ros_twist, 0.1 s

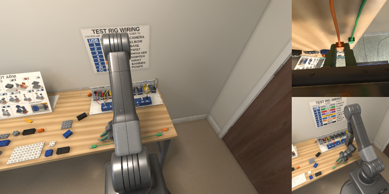R 344 158 39, 1 78 -62, -100 1 0, 16. Base. Head -12 44. Camera -87 -17 755, 70 -15 -70, -21 -98 0

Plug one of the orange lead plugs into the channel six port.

twist: {linear: {x: 0.082, y: -0.092, z: 0.185}, angular: {x: -0.51, y: 0.04, z: 0.01}}
gripper: {position: 0.000}
cmd_vel: {linear: {x: 0.000, y: 0.000}, angular: {z: 0.00}}
head: {pan: 0.00, tilt: 0.00}
